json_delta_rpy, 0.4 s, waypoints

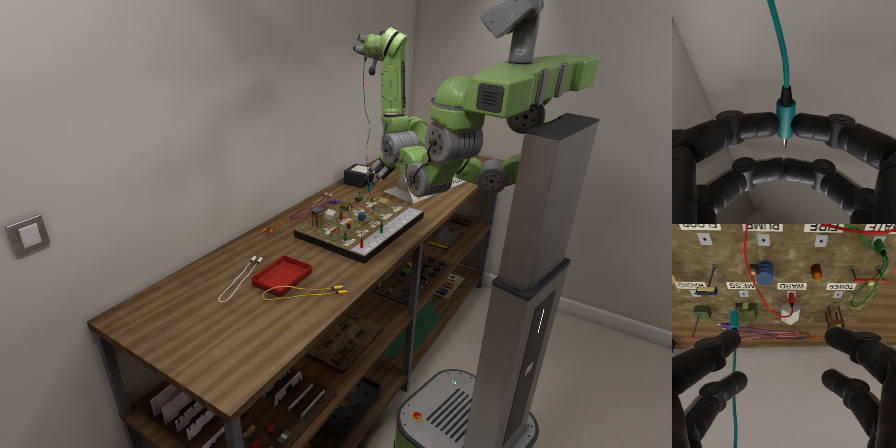R 529 -12 254, 56 12 -82, -21 98 0, 60, tips 18 -38 147, 18 38 146, -18 38 147, -18 -38 146. L 613 -41 699, 85 -50 -17, 52 78 34, 6, tips 18 12 130, 18 -11 130, -18 -5 131, -18 6 131. Base. Camera -563 1239 921, 64 -61 -47, -69 -72 0

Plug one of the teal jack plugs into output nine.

{"right": {"position": {"x": 0.6, "y": -1.0, "z": -0.4}, "thumb": {"thumb_x": 0.0, "thumb_y": 0.7, "thumb_z": 0.0}, "middle": {"middle_x": 0.0, "middle_y": 0.4, "middle_z": 0.0}, "ring": {"ring_x": 0.0, "ring_y": 0.1, "ring_z": 0.1}}, "left": {"position": {"x": 0.5, "y": -1.0, "z": 0.0}, "rotation": {"roll": 0.1, "pitch": 0.0, "yaw": 0.0}, "grip": 0.00, "thumb": {"thumb_x": 0.0, "thumb_y": -2.8, "thumb_z": -2.4}, "index": {"index_x": 0.0, "index_y": 5.8, "index_z": -3.7}, "middle": {"middle_x": 0.0, "middle_y": 9.0, "middle_z": -5.0}, "ring": {"ring_x": 0.0, "ring_y": -8.0, "ring_z": -4.0}}}
